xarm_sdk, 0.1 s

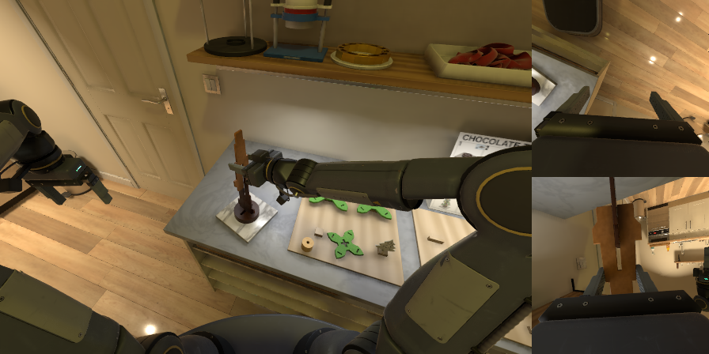R 514 61 1136, 63 71 -31, -75 67 0, 52. L 400 463 1114, 0 0 -100, 0 100 0, 110. Base. Camera 54 -1 1533, 70 -2 -71, -3 -100 0
right.set_servo_cartesian([514.1, 61.5, 1135.7, 179.8, 72.0, -131.9])
right.set_gripper_position(406)
left.set_servo_cartesian([400.2, 463.0, 1114.1, 180.0, -0.1, 180.0])
left.set_gripper_position(850)
base.move(0.0, 0.0, 0.0)

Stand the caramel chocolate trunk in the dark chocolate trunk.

right.set_servo_cartesian([513.6, 61.3, 1130.7, 179.8, 72.1, -131.9])
right.set_gripper_position(365)
left.set_servo_cartesian([399.3, 462.7, 1110.2, 180.1, -0.1, 180.0])
base.move(0.0, 0.1, 0.0)
